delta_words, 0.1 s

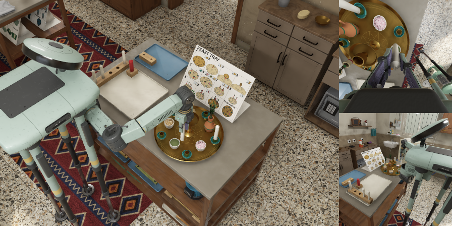R 75 1367 1015, -1 100 1, -57 0 -82, 18. Base. Camera 2377, 0 78 63, 100 -1 0

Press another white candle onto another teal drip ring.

R right 23 down 20 near 32 tipaway 0 close 8 B500500500
